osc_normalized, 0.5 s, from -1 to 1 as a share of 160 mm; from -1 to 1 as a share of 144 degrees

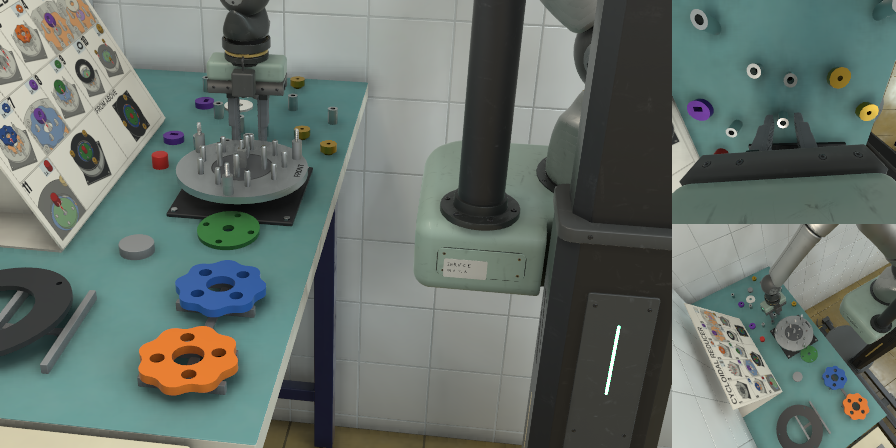R 262 491 26, 0 0 -100, 6 -100 0, 29. Camera -1028 182 614, 86 12 -49, 14 -99 1

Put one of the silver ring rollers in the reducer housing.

[-0.002, 0.001, -0.017, 0.000, 0.000, -0.003, 1.00]
